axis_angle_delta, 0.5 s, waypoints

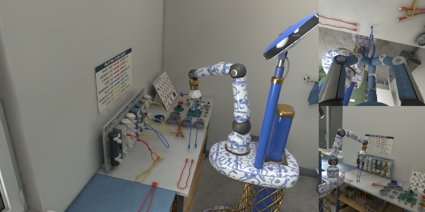R 372 -174 336, -13 6 -99, -35 -94 -2, 1, tips 0 -12 132, 5 4 133, -6 4 132. Base. Camera 174 1535 1158, 23 -87 -43, -96 -27 2

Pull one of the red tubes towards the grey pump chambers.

position: 0.6 -13.3 -12.4; rotation: -0.45 -0.89 -0.01 7.0; gripper: 0.0; thumb: 0.0 1.0 -0.7; index: -1.4 -1.0 -1.3; middle: 1.3 -0.8 -1.2
base: 0.0 0.0 0.0
